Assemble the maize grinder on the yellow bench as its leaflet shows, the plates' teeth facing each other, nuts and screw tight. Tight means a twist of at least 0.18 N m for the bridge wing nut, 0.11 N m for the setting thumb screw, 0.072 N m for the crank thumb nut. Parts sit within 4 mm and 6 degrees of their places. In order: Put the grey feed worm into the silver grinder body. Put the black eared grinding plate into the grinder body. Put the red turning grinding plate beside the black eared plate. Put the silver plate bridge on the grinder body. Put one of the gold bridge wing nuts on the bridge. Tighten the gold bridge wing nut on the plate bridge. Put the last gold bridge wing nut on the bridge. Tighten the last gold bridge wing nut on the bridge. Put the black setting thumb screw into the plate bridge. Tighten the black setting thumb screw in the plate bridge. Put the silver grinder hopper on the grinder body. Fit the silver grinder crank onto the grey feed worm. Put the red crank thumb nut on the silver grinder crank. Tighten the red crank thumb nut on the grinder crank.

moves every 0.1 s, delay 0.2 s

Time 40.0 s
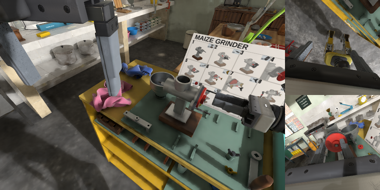C542 R556568322418507556556522580042e628545227 L477527283500600500598500481110e414503300

R477461502496497489500e501468515
R475464504495498488503e498467520 Le501500500
R472470505494498486500
R467478505493498483496
R460491506491499479500
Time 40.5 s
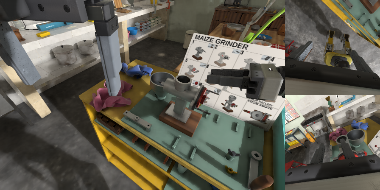C542 R544548323418527551556516581045e628530233 L477527283500600500598500481110e414503301

R454506506489499474500
R454523505488500471500
R456536503487500470500e436447551
R460547502486500472500
R463554501485500473500
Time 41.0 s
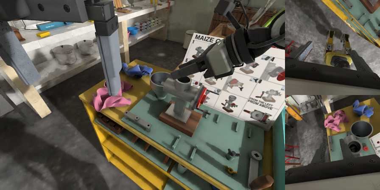C542 R522551326439568540559506581041e612500255 L477527283500600500598500481110e414503301

R467559499485500475500
R470560497485500476500
R478556497486499479500
R484548497487498482500
R491537497489498485500
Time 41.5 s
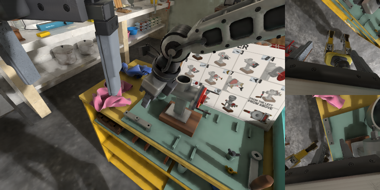C542 R506578326475595518560500580041e574494281 L477527283500600500598500481110e414503301

R495527497492499488500
R498515498496499493500
hold
R500500500500500500500
hold
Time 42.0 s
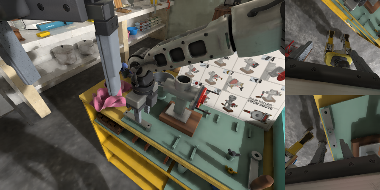C542 R501596325500600500558500582041e554507289 L477527283500600500598500481110e414503300

R499501500
R498508500
R498517501499500501500e501517505
R498520501e501519505
R499517501e499515504
R499515501e499513503
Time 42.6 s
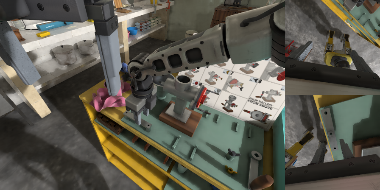C542 R500601325499600499558501582041e554510290 L477527283500600500598500481110e414503301

R500514501e500513503
R500509500
hold
hold
R500500500500501500460
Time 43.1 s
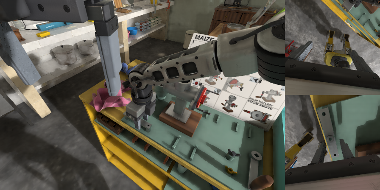C542 R500607325499600499558501582041e553517292 L477527283500600500598500481110e414503300

hold
R500500500500500500500
hold
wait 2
R500492499
R500483499501501501500
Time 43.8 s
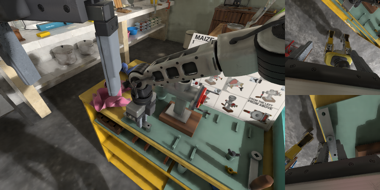C542 R500607325499600499558501581022e553517292 L477527283500600500598500481110e414503300

R502476500503505504500
R506472500504508507500
R512464498505512510500
R518456495506515514500
R525450493506518517500
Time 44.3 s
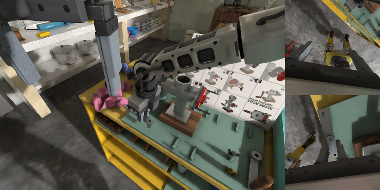C542 R502597325492600504565502576022e559510290 L477527283500600500598500481110e414503300

R532448492506520520500
R539450491505522523500
R545455489504523526500e575492445
R549463488502523529500e575510438
R550470487500523532500e572528432
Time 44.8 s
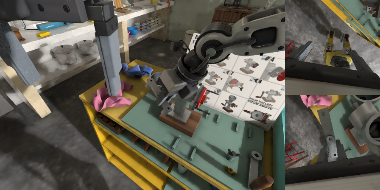C542 R518571321463590523584522549022e590494274 L477527283500600500598500481110e414503300

R550481487499521533500e561543431
R549489489498519533500
R545498489497517533500
R542505490497514532500
R537511491497511529500
